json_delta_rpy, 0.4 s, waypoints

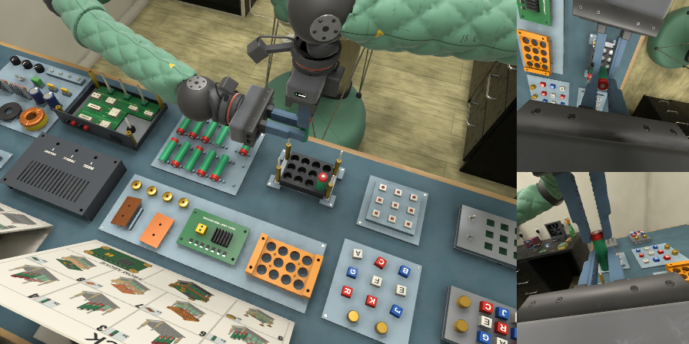R 722 131 158, -1 100 0, 100 1 1, 17. L 722 136 198, 1 0 -100, -100 0 -1, 17. Base. Camera 1134 222 698, -47 -21 -86, -38 93 -1

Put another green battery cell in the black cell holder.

{"right": {"position": {"x": -0.4, "y": 0.0, "z": -0.3}, "grip": 0.29}, "left": {"position": {"x": -0.5, "y": -0.7, "z": 0.5}, "rotation": {"roll": -0.3, "pitch": 0.3, "yaw": 0.0}, "grip": 0.00}, "base": {"forward": -0.1, "left": 0.1, "turn_left": 0.0}}
